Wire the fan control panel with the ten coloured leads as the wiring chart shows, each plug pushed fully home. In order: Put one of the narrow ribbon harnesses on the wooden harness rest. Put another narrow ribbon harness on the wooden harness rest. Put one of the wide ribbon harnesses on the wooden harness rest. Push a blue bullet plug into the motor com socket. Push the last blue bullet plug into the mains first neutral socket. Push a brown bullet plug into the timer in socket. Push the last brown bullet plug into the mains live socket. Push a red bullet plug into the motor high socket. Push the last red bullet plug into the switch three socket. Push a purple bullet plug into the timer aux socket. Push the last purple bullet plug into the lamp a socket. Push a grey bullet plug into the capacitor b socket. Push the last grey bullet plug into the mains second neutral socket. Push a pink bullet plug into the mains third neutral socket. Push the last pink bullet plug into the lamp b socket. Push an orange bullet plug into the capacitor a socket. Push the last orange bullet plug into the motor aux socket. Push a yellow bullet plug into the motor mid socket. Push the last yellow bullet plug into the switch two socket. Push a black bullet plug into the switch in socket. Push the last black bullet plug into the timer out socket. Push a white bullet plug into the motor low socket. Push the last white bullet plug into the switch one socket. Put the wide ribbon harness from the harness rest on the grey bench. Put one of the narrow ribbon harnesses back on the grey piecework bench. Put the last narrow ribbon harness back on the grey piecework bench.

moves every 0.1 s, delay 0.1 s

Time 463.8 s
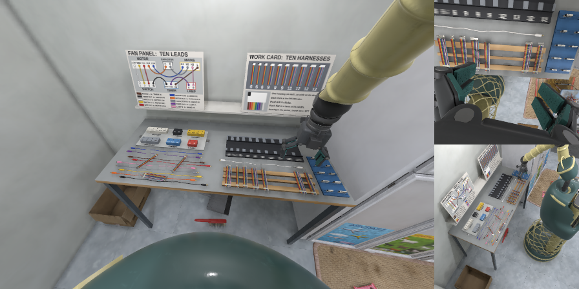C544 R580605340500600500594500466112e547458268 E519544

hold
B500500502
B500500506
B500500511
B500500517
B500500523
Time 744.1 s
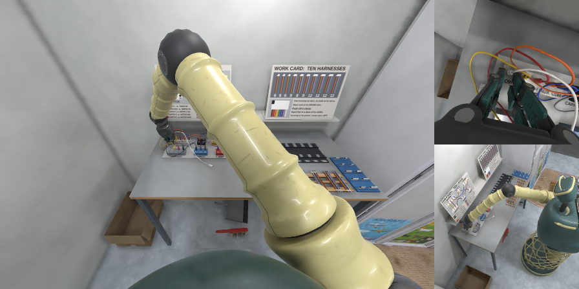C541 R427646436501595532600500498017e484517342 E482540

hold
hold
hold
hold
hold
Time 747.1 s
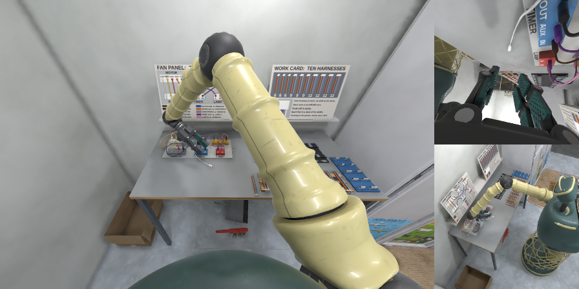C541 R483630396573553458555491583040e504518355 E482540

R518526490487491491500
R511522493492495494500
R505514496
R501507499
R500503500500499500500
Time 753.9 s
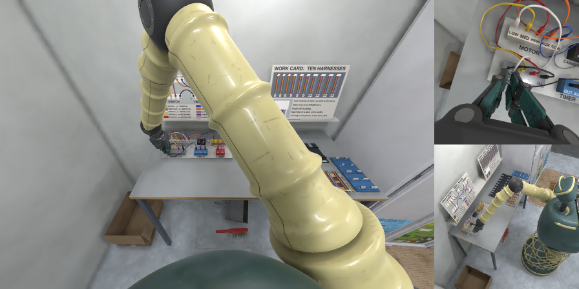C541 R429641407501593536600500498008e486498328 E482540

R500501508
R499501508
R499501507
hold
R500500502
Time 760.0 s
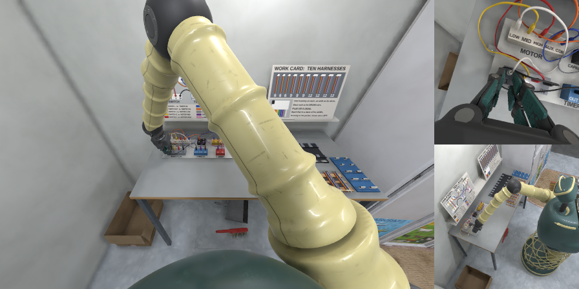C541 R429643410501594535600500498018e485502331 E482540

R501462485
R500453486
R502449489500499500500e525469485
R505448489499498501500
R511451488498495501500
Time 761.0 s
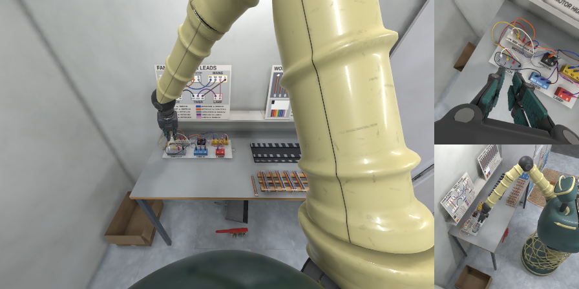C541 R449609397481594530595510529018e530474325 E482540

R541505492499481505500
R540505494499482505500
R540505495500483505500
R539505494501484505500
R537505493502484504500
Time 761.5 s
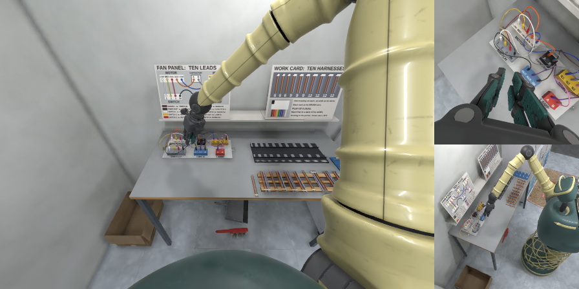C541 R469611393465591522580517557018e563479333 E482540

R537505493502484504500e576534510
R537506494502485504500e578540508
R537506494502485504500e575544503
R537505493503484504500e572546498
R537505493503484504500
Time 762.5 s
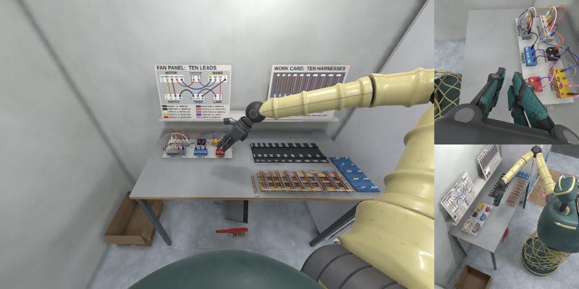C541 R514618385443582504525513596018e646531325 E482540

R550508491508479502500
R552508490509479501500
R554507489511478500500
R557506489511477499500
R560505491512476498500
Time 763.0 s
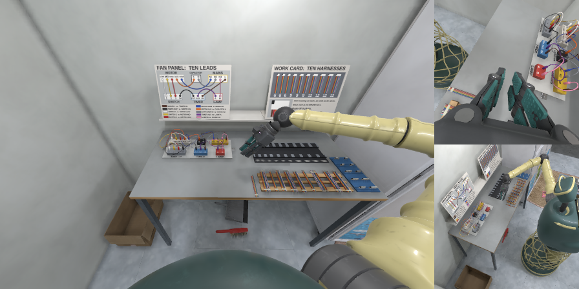C541 R541622379441580497489496599018e666559308 E482540

R560506491512476496500
R559508490512476495522
R559508489513475493500
R559508488513475491500
R560507487512475489500
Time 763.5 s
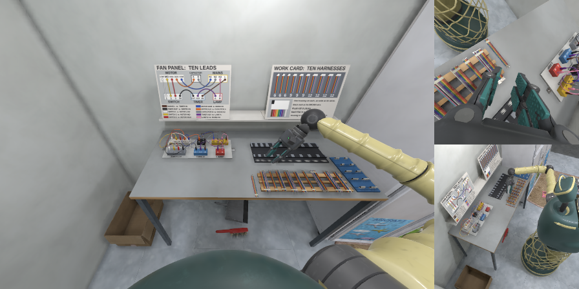C541 R577626372451587492442475577040e674602283 E482540

R561506487512475488500
R561505488511475487500
R562505488511475486500
R561507488510475484500
R559509488509475483500e499515476
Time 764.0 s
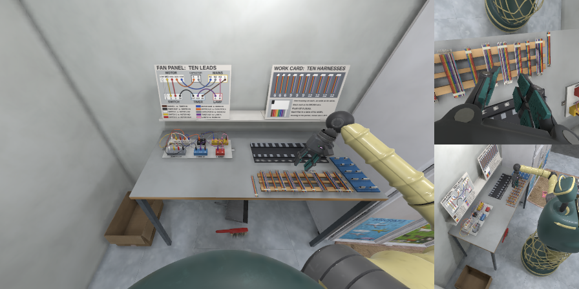C541 R611630365475597495409479536040e674617267 E482540

R553511489508477484500e498513477
R546514490506480485500e500508475
R534515493504485488500e503496479
R520514497502491492500e506487483
R509510500501496495500e506484491
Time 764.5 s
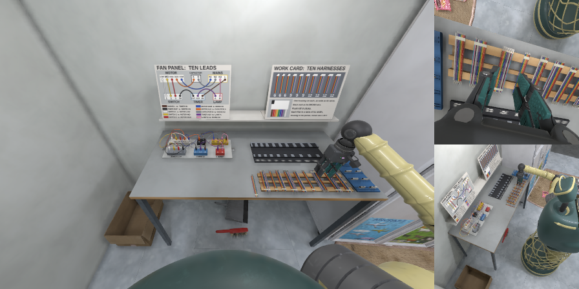C541 R632638360496600500400496504040e673622256 E482540

R502505501e505487495
Re503492498
R498499500
hold
hold
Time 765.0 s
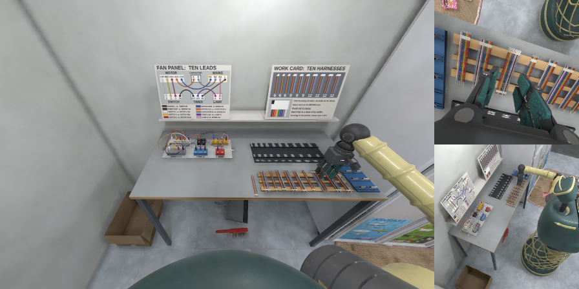C541 R633640360500600500400500502040e675617253 E482540

R499504501
R499510501e503491497
R499518501e506480494
R499523501500501499500e507476494
R498522501e504484497
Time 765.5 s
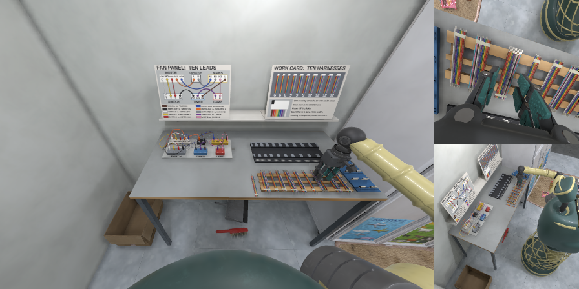C541 R633646361500600500400500502040e677612251 E482540

R498516501
R499510500
R500506499
hold
R500505499500500500490
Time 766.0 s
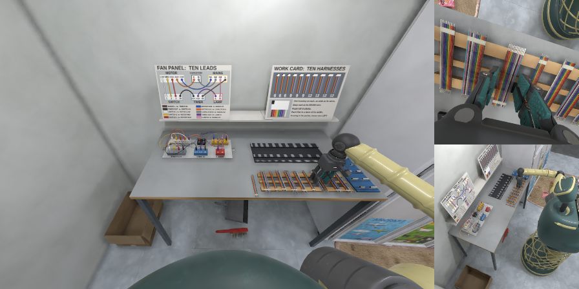C541 R633652362500600500400500503040e678608251 E482540

R500505499500500500490
R500505499499500500490
R500505500499500500490
hold
hold
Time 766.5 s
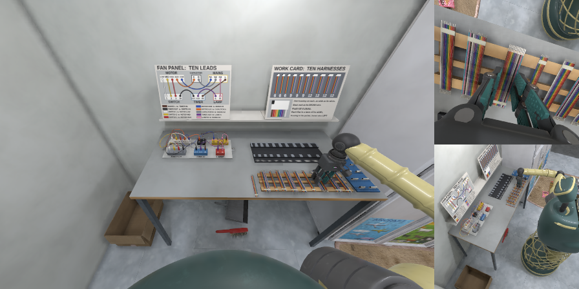C541 R633652361500600500400500503029e678608251 E482540

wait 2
R500501499
R500495499
R500481499
R497468499500499500500
R486469498500497499500
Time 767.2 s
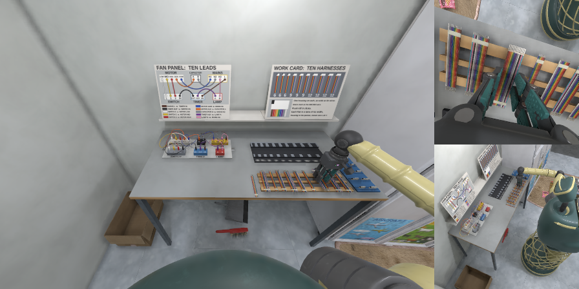C541 R632645361500600500400500502029e677607251 E482540

R473478498500494499500e500495515
R458488498500490500500e500492520
R448495498500486500500e501488524
R443499497500485500500
R441500497500485501500
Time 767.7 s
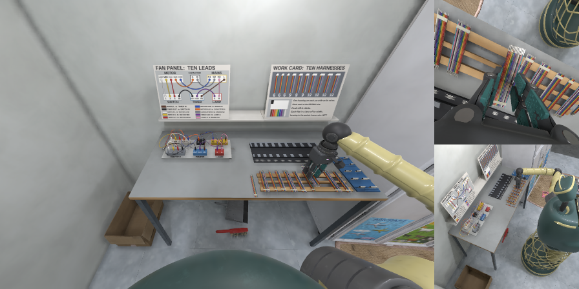C541 R609639360501600500402501482029e677601263 E482540

R440501497499484501500
R440502497499484501500
R440501497500484501500
R440501496500484502500
R440502496500484502500
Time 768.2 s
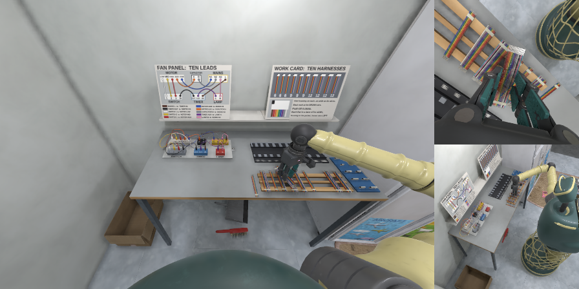C541 R578639359501600500411501454029e675583289 E482540

R439503497500484501500
R438503496500484501500
R438503496500484501500
R439503496500484502500
R440503496499484502500e452468557
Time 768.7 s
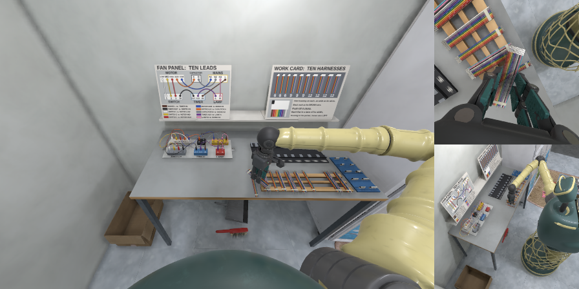C541 R545641357501600500429501430029e657560323 E482540

R439502496499484501500e447472556
R438501496500484501500e444473552
R439500497500484501500e442478547
R440500497500484501500e440483543
R440501497500484502500e439486538
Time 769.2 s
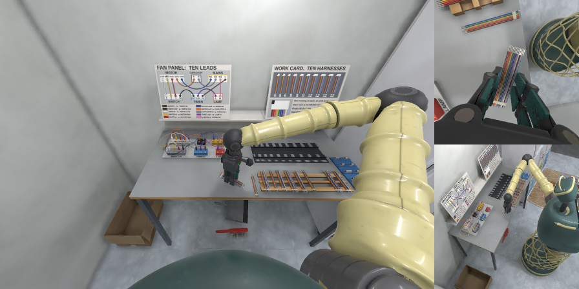C541 R515641356501600500451500413029e632548347 E482540

R440501497500484502500e439488533
R440501496500484501500e437493530
R440501497500484501500e438495526
R444503498500485501500e443499522
R452504498500487501500e452502517
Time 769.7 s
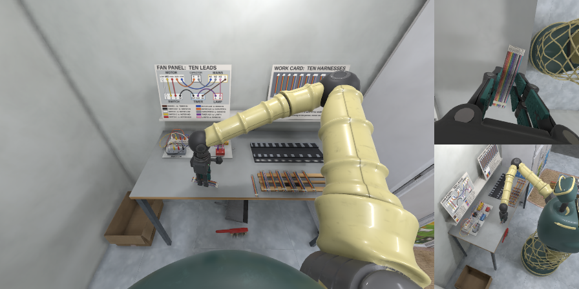C541 R481643354501600500481500402029e591542368 E482540

R465511499500491501500
R478518500500495501500
R490523500
R497524500e494515505
R499518501501500501500
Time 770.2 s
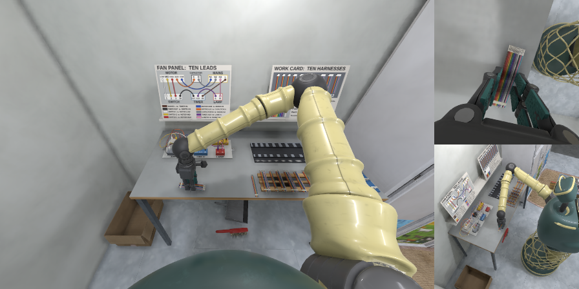C541 R470652353501600499490499400029e578547373 E482540

R499510501
hold
R500501500
hold
hold
R500500500
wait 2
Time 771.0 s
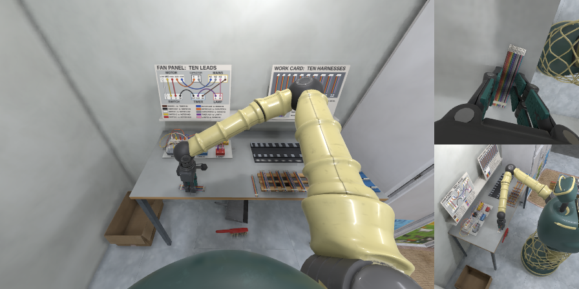C541 R470655354500600500491500400029e578548373 E482540

hold
R500500500500500500515
R500500500500500500510
hold
hold
R500497499
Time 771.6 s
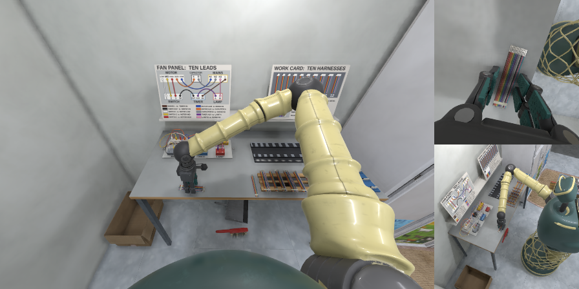C541 R470655354500600500490500400039e578548373 E482540

R500492499
R500475500
R500444501e514472489
R500428500e517466486
R500442498e511472488
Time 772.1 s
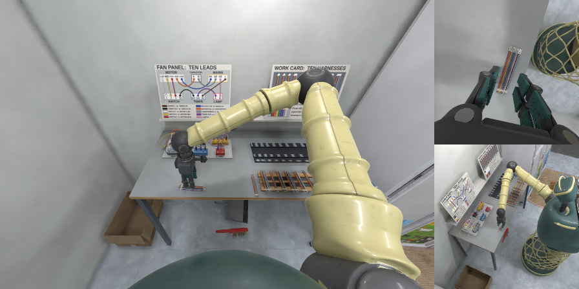C541 R470638354500600500490500400039e581541370 E482540

R499466499e505483493
R499487500
hold
R500500499
hold
hold
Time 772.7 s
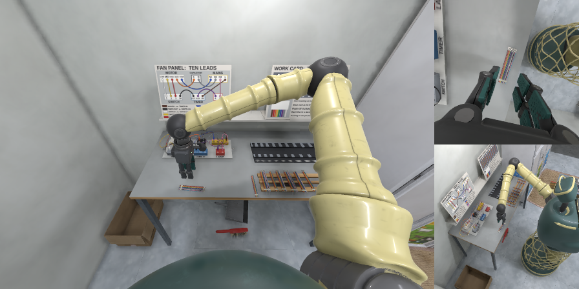C541 R470625354500600500490500400039e584533367 E482540

R500500501
R502499502500502500500
R504498503500505500500
R506498505500507500500e509502498
R508497507501508500500e511505498
R510496509501510500500e514503497
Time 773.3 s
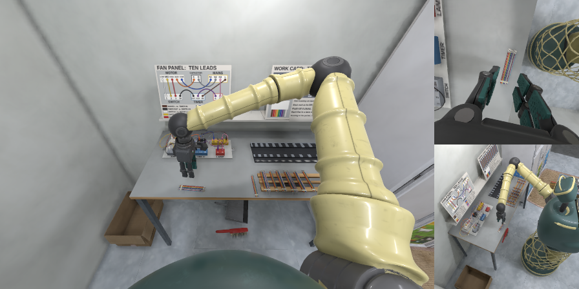C541 R472624356500600500483500402039e588533366 E482540

R511496510501512501500e515502496
R513496511501515501500e518504496
R516495512501517500500e519505495
R518495513501518500500e521505494
R519495514501519501500e523506493
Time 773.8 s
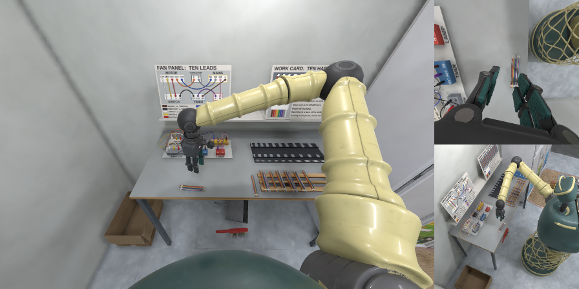C541 R480622362499600502457502410039e598536363 E482540

R522494515501521501500e525506491
R524494515501524501500e527507490
R526494516501525501500e528507489
R528494516501526501500e528509488
R530494516501527501500e530509486
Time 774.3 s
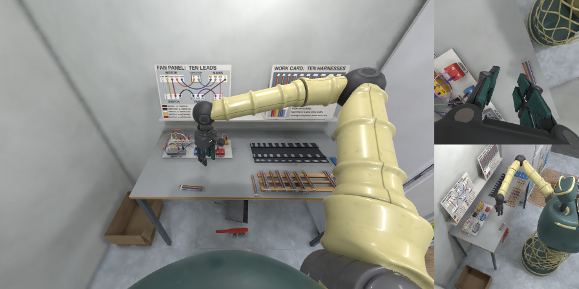C541 R493619370498600504422501437039e613540357 E482540

R532494515501529501500e529510485
R534494515501530501500e531510483
R536495515501531501500e533511481
R537495514501532501500e533512480
R539496512501533502500e532513478
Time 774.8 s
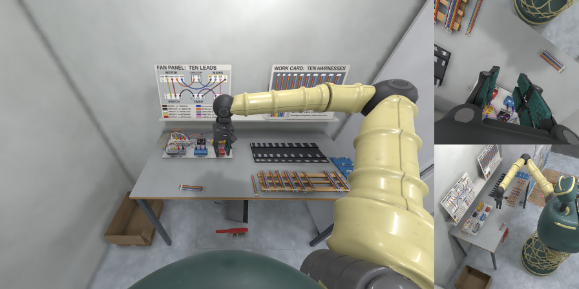C541 R510616377498600507401499483039e628545349 E482540

R540497511500534502500e532515477
R541497509500535502500e531516476
R542498508500535501500e530516475
R543498507500535501500e530516473
R543499505500535502500e529516471
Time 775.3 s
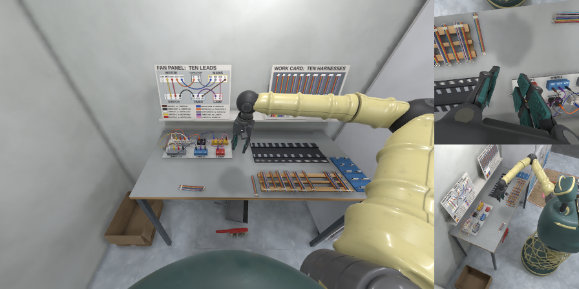C541 R532614383499600508412495546039e645553336 E482540

R543500503500536502500e527517471
R543501501500536502500e526519470
R543501499500535501500e524519470
R543502497500535501500
R542503496500535502500
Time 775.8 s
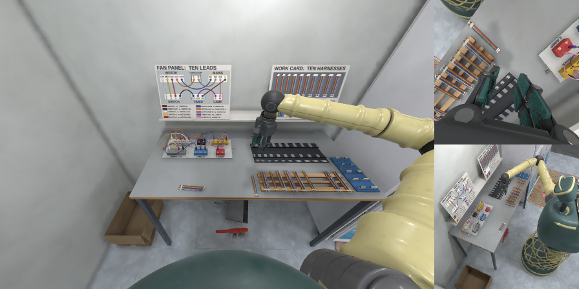C541 R559615383500600508467492594039e663566315 E482540

R541504495499535502500
R540505493499534501500
R538505492499533501500
R537505490499532501500
R536506489499531501500
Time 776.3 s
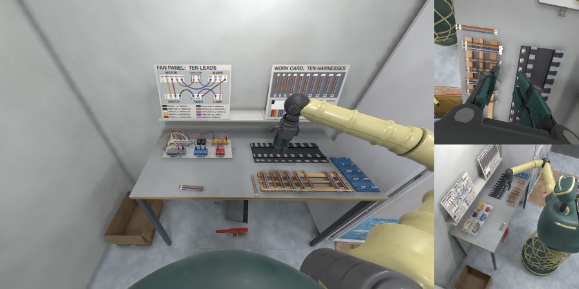C541 R579617380501600507526493596039e671574300 E482540

R534507488499530501500
R532507488499529501500
R530506487499528501500
R528506487499527501500
R526507487498525500500
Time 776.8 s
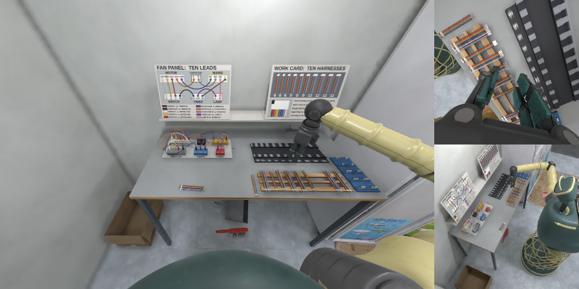C541 R599621373500600505578497563039e677587280 E482540

R524507487498523500500
R522506488499521501500
R519505488499519501500
R517505488499518500500
R515505490499516500500
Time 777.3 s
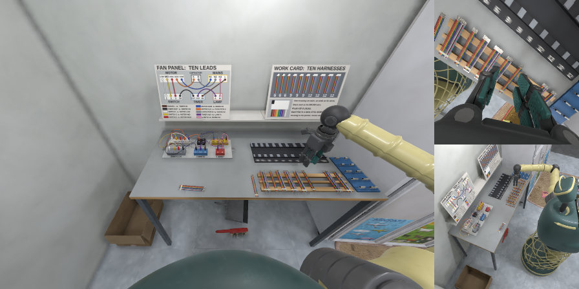C541 R611624367500600502595500530039e679593270 E482540

R513505491499514500500
R511504491499512500500
R509503492499510500500
R507503494499508500500
R505502496499506500500
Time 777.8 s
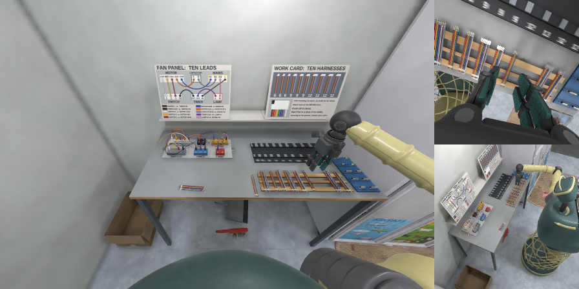C541 R618627361500600501600500503039e679597261 E482540

R503501497499504500500
hold
hold
hold
hold
R499504500500500499504
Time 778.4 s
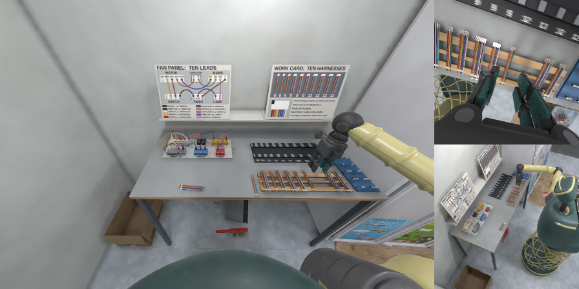C541 R619628360500600500600500498039e679598260 E482540

R499510499
R499519499
R499525499501500500497
R499521499
R499513500
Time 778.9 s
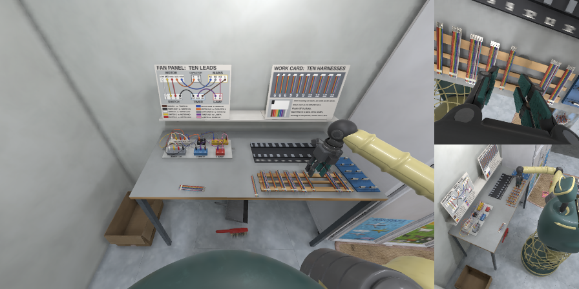C541 R619637360500600500600500498040e679598258 E482540

R499505500
hold
hold
hold
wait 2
R499504500500500500484
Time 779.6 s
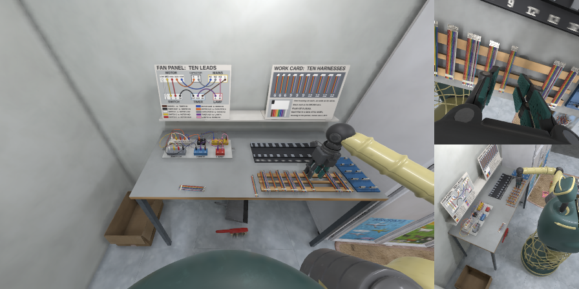C541 R619639360500600500600500498040e679598257 E482540

R499510501
R500518502500499500500
R500523502
R500522501
R499517500
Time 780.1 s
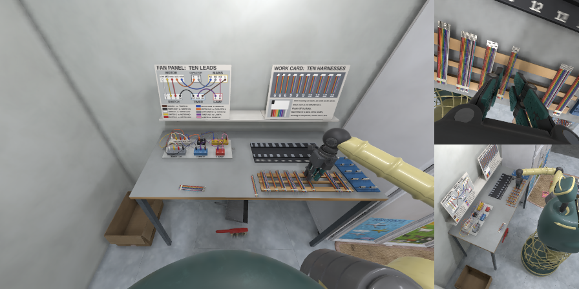C541 R619647361500600500600500499024e680598257 E482540

R499510500
R499505499
hold
R500502499
R500502499500499500490
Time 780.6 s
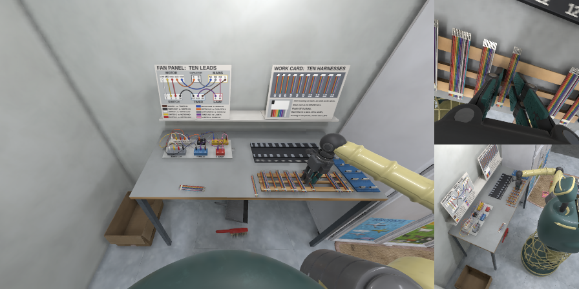C541 R619652361500600500600500499024e680598257 E482540

R500502499500499500490
R500502499500500500490
R500501500500500500493
hold
hold
